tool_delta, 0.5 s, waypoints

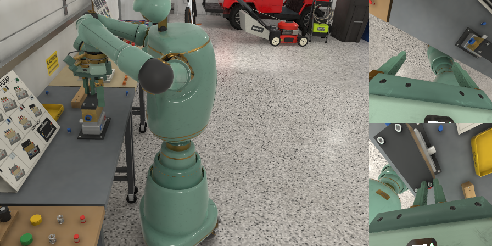R -391 563 1261, 0 100 0, -98 0 19, 16. L -268 445 968, 0 100 0, -30 0 95, 110. Base. Camera 1567, 2 49 87, 100 -4 0

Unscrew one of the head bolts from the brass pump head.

R501499500500500572500 L500500500 B500500500
